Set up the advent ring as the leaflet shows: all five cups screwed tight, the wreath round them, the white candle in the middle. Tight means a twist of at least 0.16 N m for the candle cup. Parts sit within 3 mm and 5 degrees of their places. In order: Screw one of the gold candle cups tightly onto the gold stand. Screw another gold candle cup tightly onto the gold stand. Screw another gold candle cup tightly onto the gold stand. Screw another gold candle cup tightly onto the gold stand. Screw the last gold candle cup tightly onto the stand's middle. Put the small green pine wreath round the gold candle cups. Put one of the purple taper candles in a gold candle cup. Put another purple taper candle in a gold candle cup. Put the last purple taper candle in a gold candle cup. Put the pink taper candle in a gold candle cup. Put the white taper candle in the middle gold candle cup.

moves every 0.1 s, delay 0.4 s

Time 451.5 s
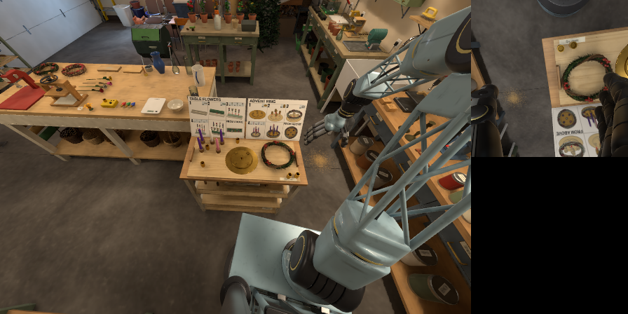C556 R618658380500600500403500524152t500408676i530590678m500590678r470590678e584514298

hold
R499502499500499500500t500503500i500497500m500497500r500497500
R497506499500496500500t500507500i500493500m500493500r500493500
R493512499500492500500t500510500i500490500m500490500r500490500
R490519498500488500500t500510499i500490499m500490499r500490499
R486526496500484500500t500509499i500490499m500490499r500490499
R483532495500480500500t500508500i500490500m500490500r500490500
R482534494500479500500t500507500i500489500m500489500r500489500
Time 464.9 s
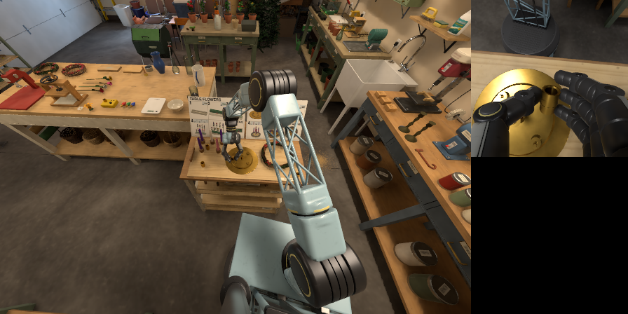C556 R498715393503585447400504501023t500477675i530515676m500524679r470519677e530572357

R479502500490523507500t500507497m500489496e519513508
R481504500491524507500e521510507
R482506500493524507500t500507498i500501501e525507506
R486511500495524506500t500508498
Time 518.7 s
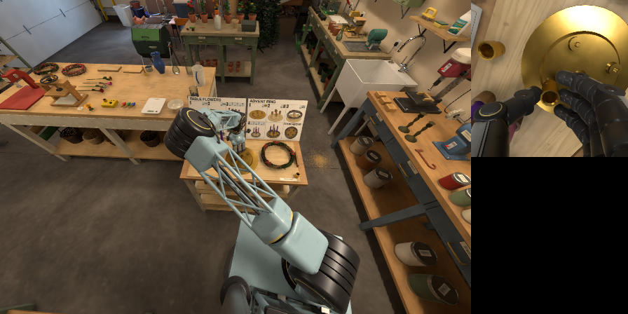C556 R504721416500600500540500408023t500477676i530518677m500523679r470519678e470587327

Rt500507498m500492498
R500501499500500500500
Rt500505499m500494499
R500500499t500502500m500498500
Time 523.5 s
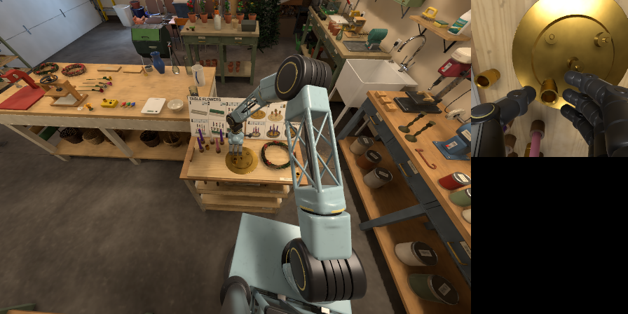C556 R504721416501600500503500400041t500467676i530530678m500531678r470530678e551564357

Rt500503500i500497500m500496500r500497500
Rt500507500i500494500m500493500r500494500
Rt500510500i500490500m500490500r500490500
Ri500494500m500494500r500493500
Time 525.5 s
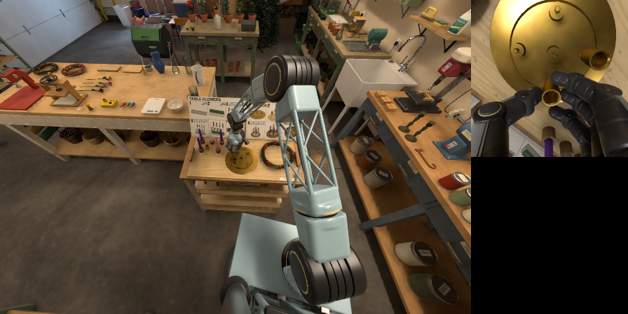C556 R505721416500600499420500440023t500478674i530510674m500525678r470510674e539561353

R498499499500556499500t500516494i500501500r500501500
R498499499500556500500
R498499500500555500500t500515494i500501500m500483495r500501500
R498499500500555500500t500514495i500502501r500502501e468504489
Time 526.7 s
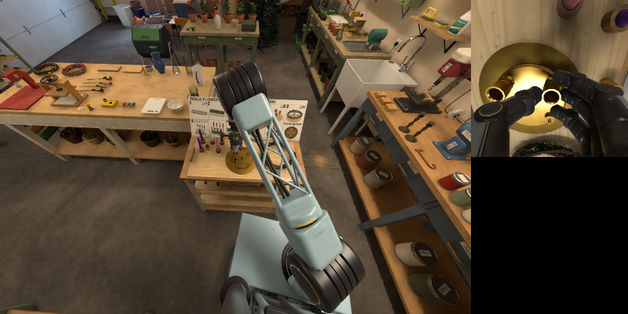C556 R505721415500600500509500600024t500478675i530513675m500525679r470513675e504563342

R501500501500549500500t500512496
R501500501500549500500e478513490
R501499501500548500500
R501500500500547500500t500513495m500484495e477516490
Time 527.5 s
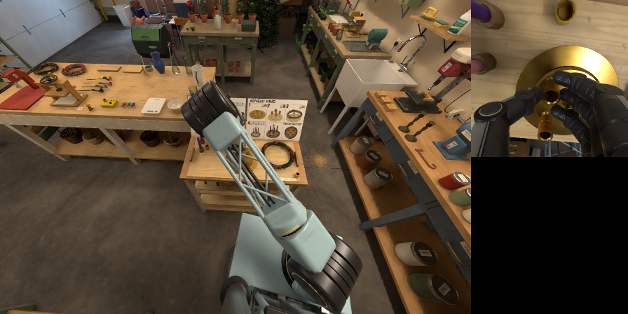C556 R504721416500600500600500492024t500478676i530513675m500525679r470513675e485572334

R502500499500546500500
R502500499500546500500e485517493
R502500499500545500500e476530488
R502500499500544500500e474534486
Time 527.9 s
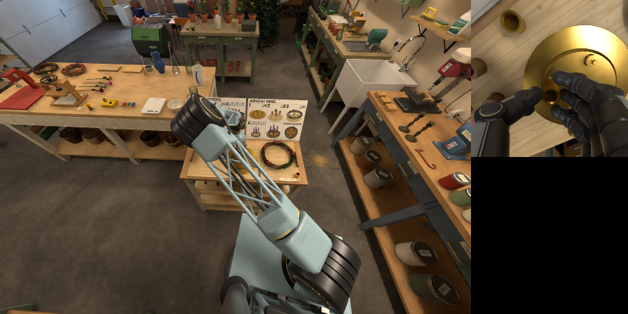C556 R504721416500600500578500438024t500478676i530513675m500525679r470513675e477579330

R501500498500540500500
R501500498500525500500
hold
hold
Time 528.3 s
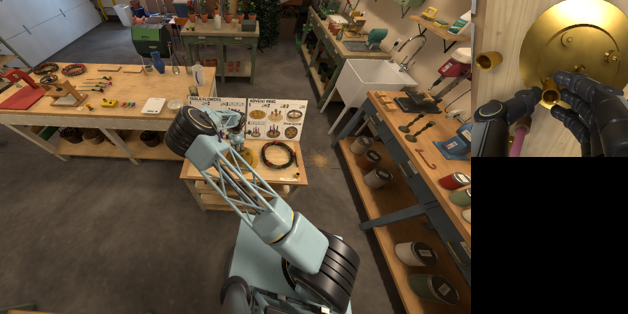C556 R504721416500600500515500401023t500478676i530513675m500525679r470513675e469588327

Rt500512496
Rt500506498m500493498
Rt500499500m500500501
Ri500501500m500501500r500501500
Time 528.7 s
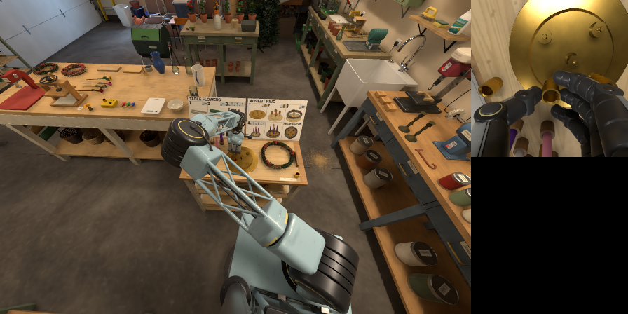C556 R504721416500600500477500403023t500478676i530513675m500524679r470513675e465593324

R501500498500496500500
R501501499500482500500t500500499i500502500m500501499r500502500
R501500499500467500500t500499499i500503500m500502499r500503500e505493503
R500500499500459500500t500496500i500507501m500505500r500507501
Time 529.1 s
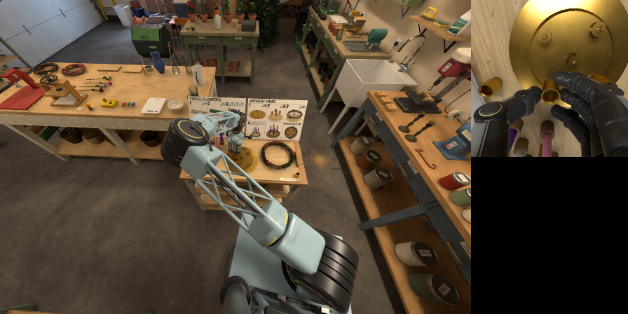C556 R504721416500600500477500403025t500477676i530513675m500525679r470513675e465593324

R500500499500457500500t500491500i500513502m500507500r500513502e513483507
R500500499500455500500t500491500i500512502m500505500r500512502e529465515
R502500500500452500500t500495500i500510502m500501500r500509502e547451523
R501498501500451500500t500499500m500499499r500505501e551454524
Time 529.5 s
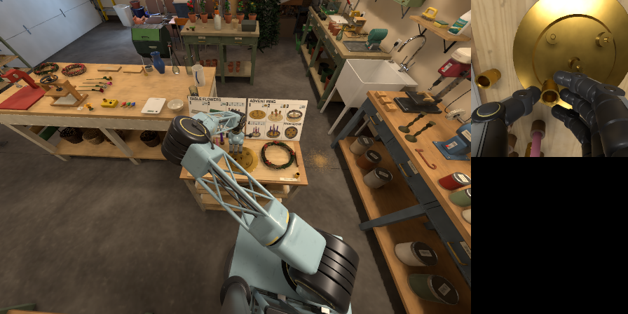C556 R504721416500600500493500400028t500475676i530514675m500526679r470515675e466591325

R499498501500451500500
R498499500500452500500r500502500
R499500499500451500500i500501500
R501499500500451500500
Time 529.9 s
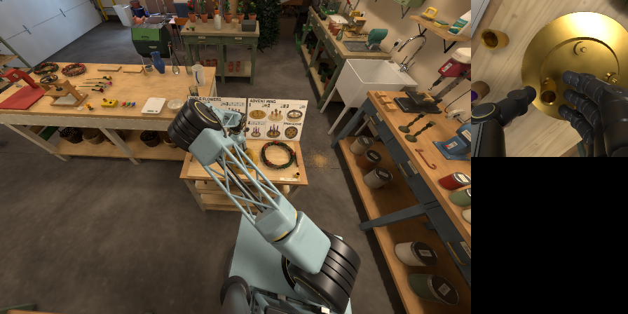C556 R505722416500600500562500421042t500467676i530527677m500532679r470527677e478579331

R501499500500450500500
R500500499499449500500
R500499499499448500500
R501499500500448501500
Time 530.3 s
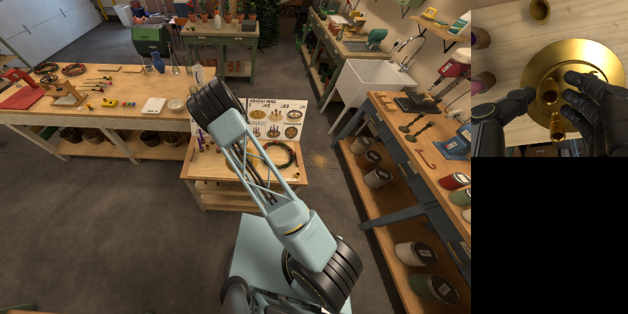C556 R504722416500600500598500481040t500467676i530530678m500530678r470530678e491569336

R501500500500447501500
R501500500500446500500
R500500499500445500500
R500499499499445500500e525495509
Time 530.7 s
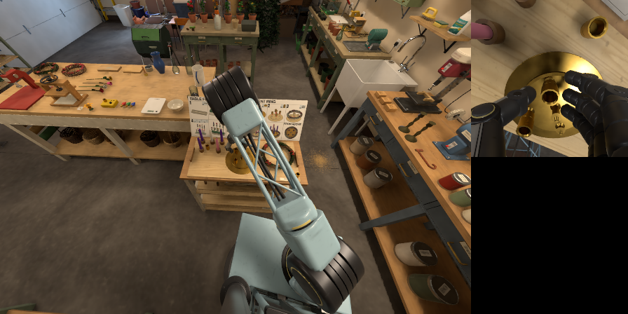C556 R504721416501600500585500552040t500467676i530530678m500530678r470531678e500564340

R501499500499446500500
R500500500500446500500
R500500500500445501500
R501500500500445501500
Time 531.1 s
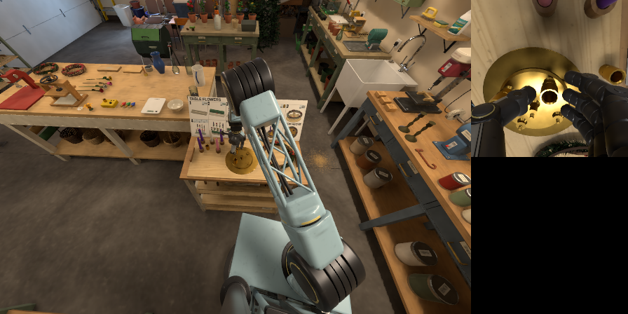C556 R504722416500600500523500597040t500467676i530530678m500531678r470531678e512561344

R501500501500446500500
R500500500500446500500
R499500499499445500500e524503508
R501500500499445500500
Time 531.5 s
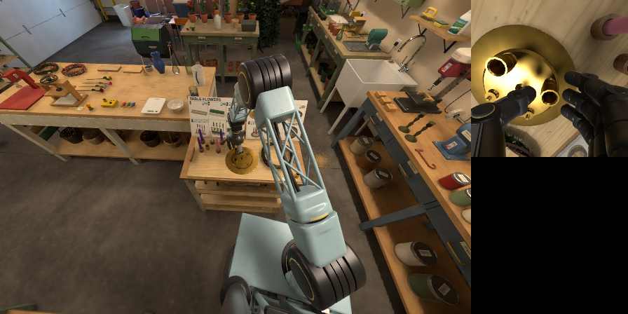C556 R504721416500600500447500585040t500467676i530530678m500531678r470531678e523560348

R500500500500445500500
R500499501500446501500
R501499500500446501500
R501500500500447500500
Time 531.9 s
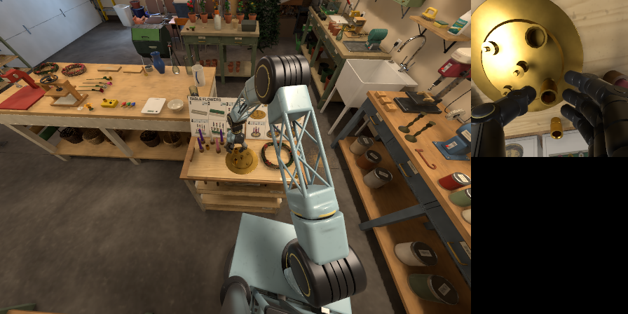C556 R504721416500600500402500521040t500467676i530530678m500531678r470531678e534560352

R500501500500448500500
R500500500500448500500
R501500500500448500500
R501500499500449500500
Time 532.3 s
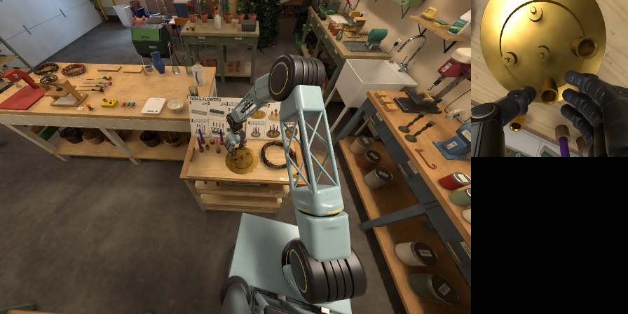C556 R504721416500600500417500445040t500467676i530530678m500531678r470531678e546563355

R500500500500456501500
R500500500500475501500
R500500500500492500500
hold
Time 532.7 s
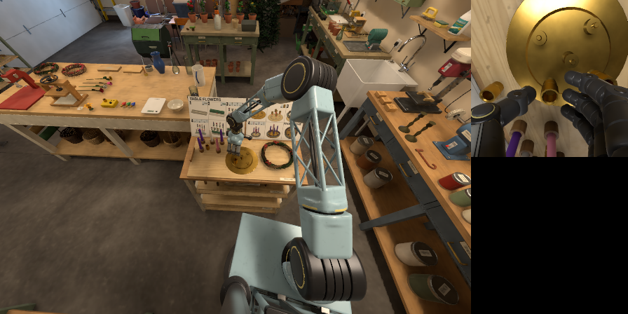C556 R504721416500600500478500402040t500467676i530530678m500531678r470531678e556566358

hold
Rt500502500i500498500m500498500r500498500
Rt500506500i500494500m500495500r500494500
Rt500509500i500491500m500491500r500491500
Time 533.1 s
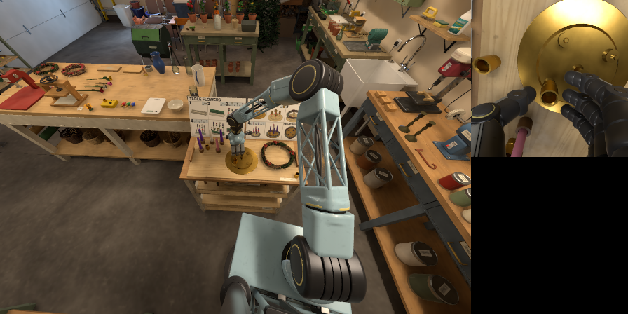C556 R504721416500600500519500402040t500467676i530530678m500531678r470531678e562569359

Rt500511500i500489500m500489500r500489500
Rt500504499i500498500m500498500r500498500
Rt500511496i500495498m500495498r500496498
Rt500519492i500492497m500490496r500493497
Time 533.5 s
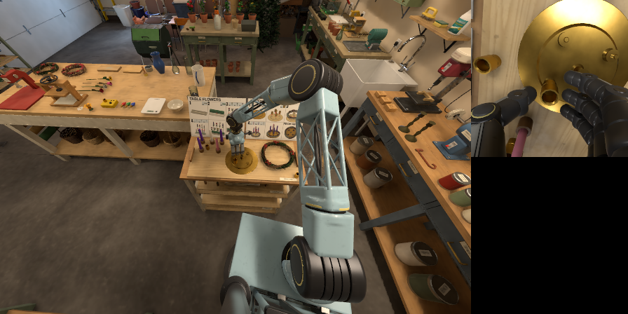C556 R504721416500600500519500402039t500468676i530530678m500530678r470530678e562569359

Rt500522490i500490496m500487495r500490496
R500500499500505500500t500523490i500490497m500485495r500490497
R500499498500520500500t500521491m500484495
R500499497500535500500t500520492m500483495
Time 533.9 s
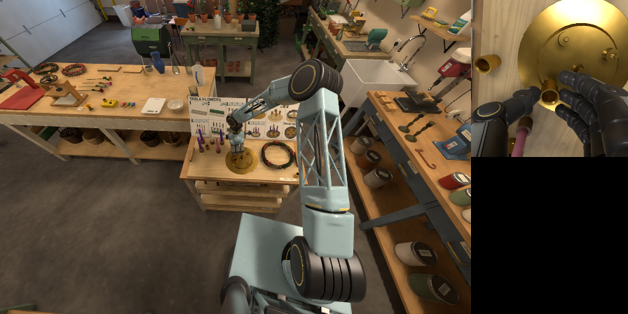C556 R504721416500600500518500402025t500476676i530521678m500524678r470521678e562569359

R500499497500546500500t500519492i500499500r500499500
R500499497500551500500t500518493i500501501m500484495r500501501
R499499497500553500500t500517494e471488491
R499499497500553500500t500515494i500502501m500485496r500502501
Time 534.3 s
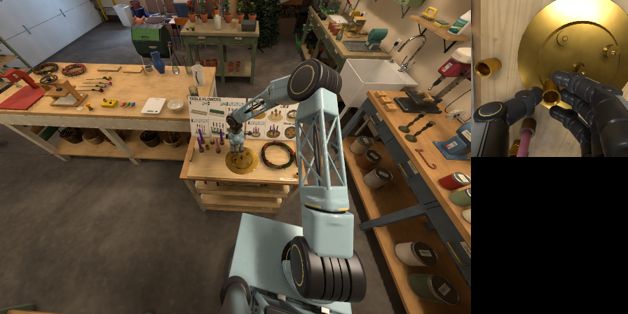C556 R504721416500600500507500400022t500479674i530510674m500524678r470511674e560569359

R499499498500554500500
R499499498500556500500t500514495i500502501m500486497r500502501
R498500498500556499500t500513495m500486496
R498500498500556499500t500512496i500502501m500487496r500502501
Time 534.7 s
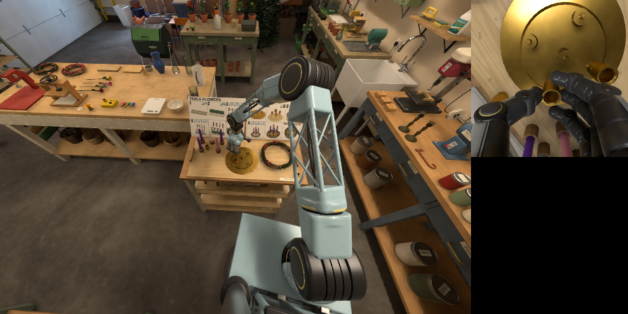C556 R504721416500600500442500419022t500479675i530510674m500524678r470510674e551565357

R498500499500556500500
R498500499500556500500t500511496i500502500m500488496
R498500499500556500500r500501500
R498500499500556499500t500510496r500501500
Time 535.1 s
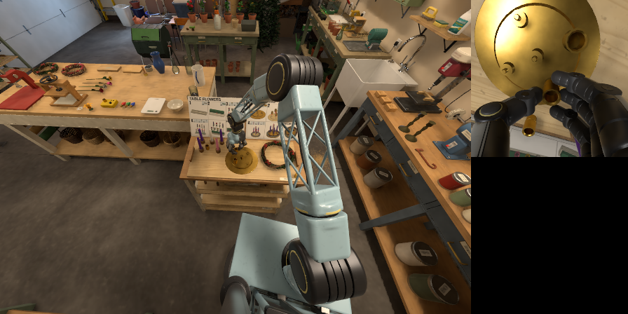C556 R505721416500600500401500484022t500479675i530511675m500524678r470512675e540561354

R498500500500556499500e466500489
R498500500500556500500t500511496
R498500500500556500500t500513495i500499500m500487496r500499500
R499500501500556500500i500498500m500486496
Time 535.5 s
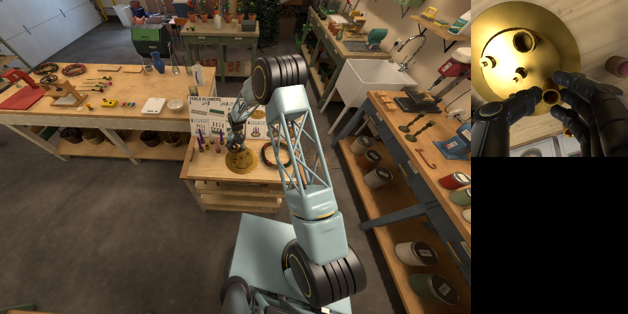C556 R505721416500600500420500560022t500479675i530513676m500524678r470513676e529560350

R499500501500556499500
R499500501500555499500r500499500
R499500501500554500500
R500500501500554500500
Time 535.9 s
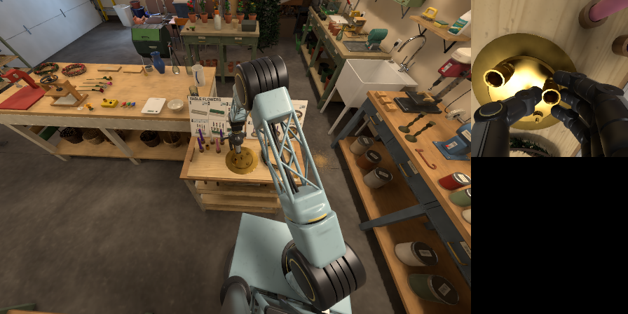C556 R505721416500600500478500597022t500478675i530513676m500524678r470514676e518560346

R500500501500553500500t500511496i500501500m500486496e470510488
R500500501500552499500m500487496r500501500
R501500501500552499500
R501500500500551500500t500510496
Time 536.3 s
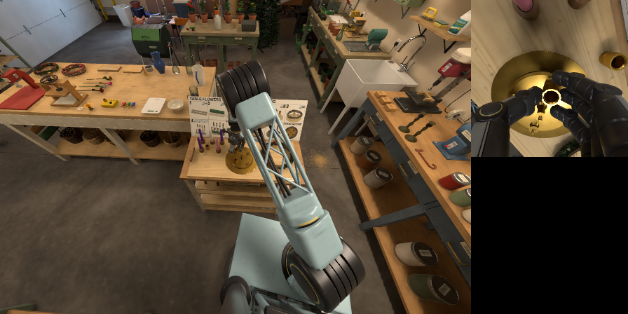C556 R504721415500600499554501584022t500479675i530512675m500524678r470513676e506563343

R501500500501550500500
R501500500500548500500
R501500500500548500500
R501500499500548500500t500512496m500486496
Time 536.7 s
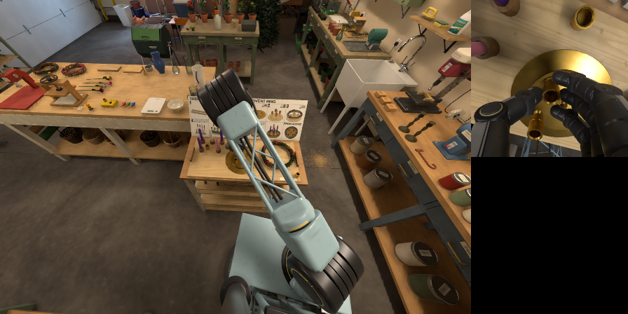C556 R504721416500600499599500514022t500479675i530512675m500524678r470513676e495567338

R501501499500548499500e472520488
R501501498500546499500e460534482
R501501498500545500500e457541479
R501501498500544500500e459546479
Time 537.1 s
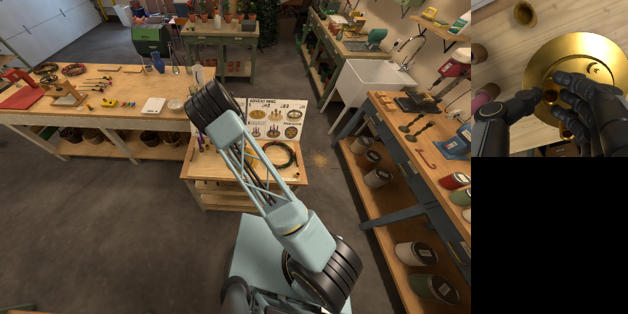C556 R504721416499600500584500446022t500479675i530513676m500524678r470513676e487571335

R500500499500544500500e469540484
R500500499500541500500
R500501498500526500500e493511496
Rt500511496m500487496
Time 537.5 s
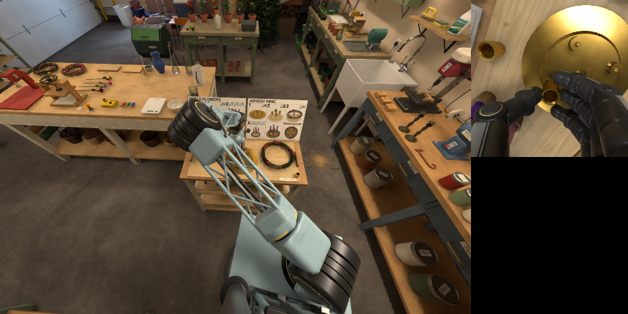C556 R504721416500600500532500405022t500478675i530513676m500524678r470513676e473583328

hold
hold
R499500498t500508497m500490497
Rt500503499m500497499
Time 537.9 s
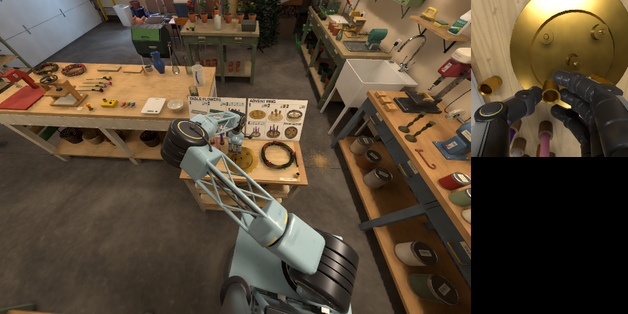C556 R504721416500600500480500402022t500478675i530513676m500524679r470513676e464594324

Rt500499500m500501500
R499500498500496500500i500501500r500501500
R499501498500482500500i500502500m500501500r500502500
R500501498499467500500t500500499m500501500
R501500499499458500500t500498499i500504500m500503500r500504500e521473512
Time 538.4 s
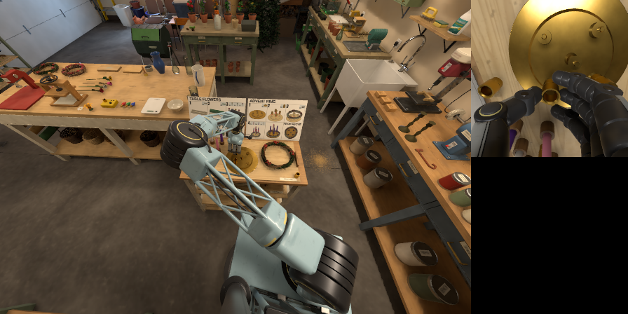C556 R504721416500600500477500403023t500478676i530513676m500524679r470513676e464595324

R500500499500454500500t500494500i500510501m500506500r500510501e536456519
R500500499500452500500t500491500i500514502m500507500r500513502e548448523
R500498499500451500500t500490500i500512502m500504499r500512502e554452525
R500498500500450501500t500496500i500508501
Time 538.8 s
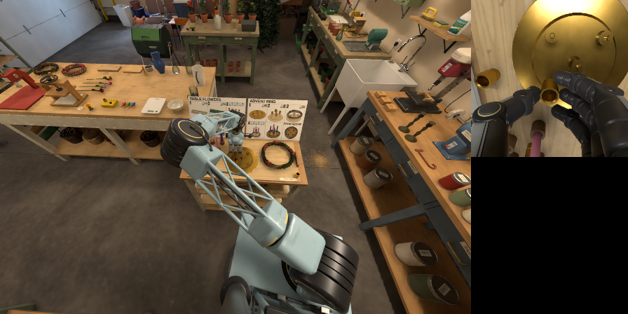C556 R504722416500600500500500400027t500475676i530514676m500525679r470515676e465592325

R499498501500450501500i500504501m500499500
R499499500500450500500m500499500
R499499500500450500500t500501500r500501500
R501500499500449500500t500501500i500501500
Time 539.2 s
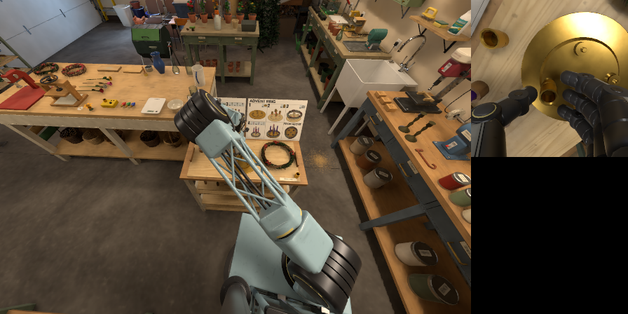C556 R504722416500600500555500416039t500469676i530524677m500531679r470525677e483574333

R501499500500449500500
R500499500499449500500
R500500500499448500500
R501500500500447500500
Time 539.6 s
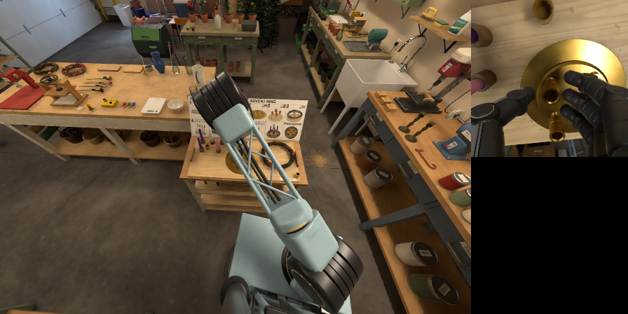C556 R504721416500600500599500483041t500466676i530530678m500531678r470530678e494567338

R501499499500446501500
R500499499500445501500
R501500500500444500500
R500500500500443500500
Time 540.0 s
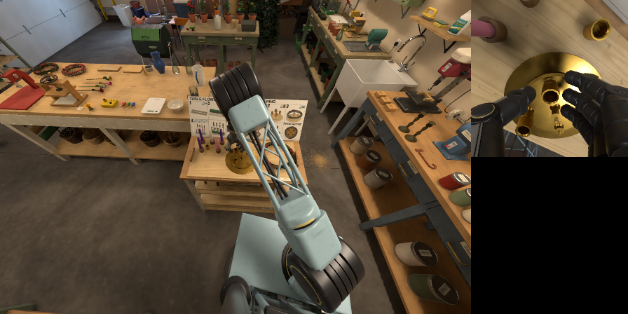C556 R504721416501600500583500555041t500467676i530531678m500531678r470530678e505563342

R500500499499443500500
R501500500499443500500
R501501501500454500500
R500500500500476501500
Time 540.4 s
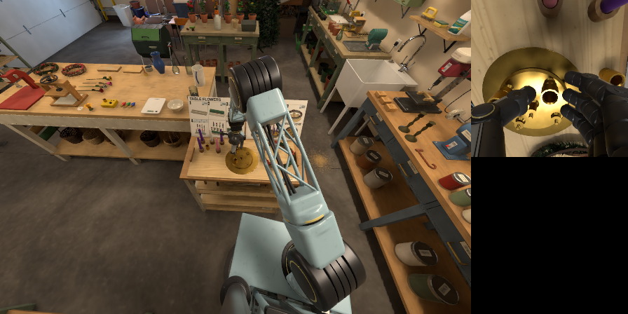C556 R504721416500600500518499598041t500467676i530531678m500531678r470530678e516560346

hold
R500500499500500500500
R500500500
R500500500
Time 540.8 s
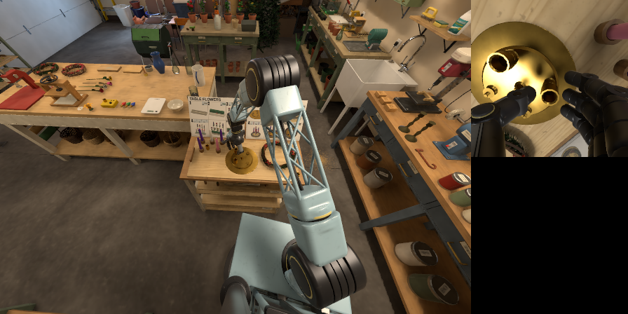C556 R504722416501600500444500583041t500467676i530531678m500531678r470530678e527560350

Rt500503500i500497500m500497500r500498500
Rt500506500i500494500m500493500r500494500
Rt500510500i500490500m500490500r500491500
Rt500511500i500489500m500489500r500489500
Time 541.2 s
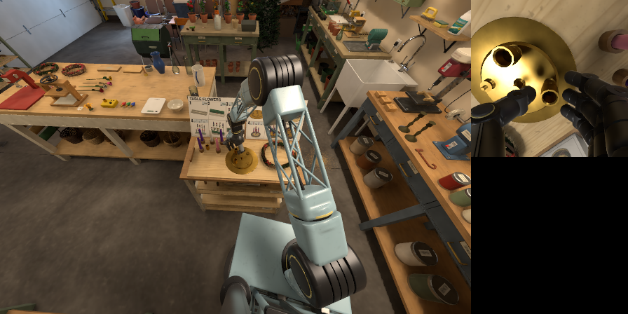C556 R504722416500600500439500579040t500467676i530531678m500531678r470530678e528560350

Rt500512500i500489500m500490500r500489500
Rt500504498i500499499m500498498r500500499
Rt500512494i500498498m500493496r500498498
Rt500521489i500494496m500487494r500495496
